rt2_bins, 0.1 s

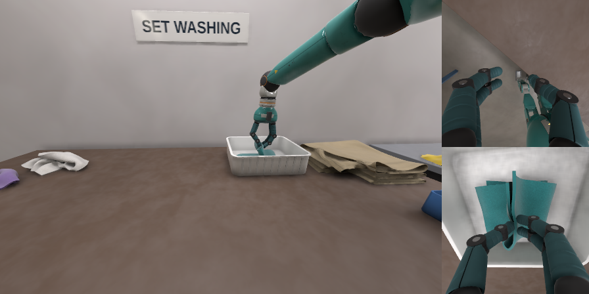R 493 -572 88, 3 4 -100, -64 -77 -4, 1, tips 0 -9 144, 12 9 145, -12 10 145. L 535 327 237, 0 -14 -99, 1 -99 14, 44, tips 0 31 146, 12 -30 147, -12 -31 147. Base. Head -42 20. Camera 177 -62 282, 70 -63 -34, -67 -74 0

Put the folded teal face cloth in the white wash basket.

0 131 132 125 129 127 128 255 128 128 128 128 128 128 128 128 128 128 128 128 128 128 128 166 128 128 128 128 128 128 128 128 128 128 128 128 128 128
